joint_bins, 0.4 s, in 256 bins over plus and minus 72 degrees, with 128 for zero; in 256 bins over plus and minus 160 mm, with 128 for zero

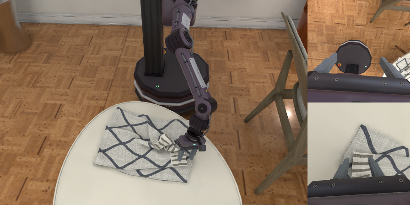R joints 62 96 -112 55 -51 12 -56, 114 -800 400, -22 -21 -95, -88 -39 29, 49. L joints 168 -1 -123 91 -48 78 -172, 372 -49 875, 0 0 -100, 0 -100 0, 110. Torso joints 330. Camera 86 -1522 1489, -10 69 -71, 99 11 -3

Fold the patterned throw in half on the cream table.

123 132 128 130 138 136 101 114 128 128 128 128 128 128 128 255 128
